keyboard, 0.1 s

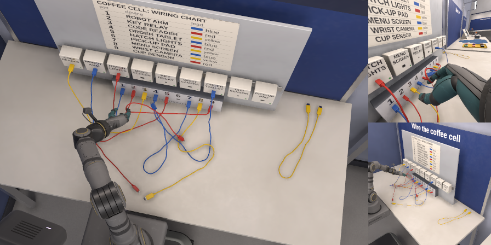R -232 1569 667, 0 64 77, 100 0 0, 17, tips 13 20 105, 12 62 106, 5 37 63. Base. Camera 1755, 0 93 37, 100 0 0

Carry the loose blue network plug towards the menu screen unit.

> a14 f19 w2 q4 x14 index 0 -1 -1
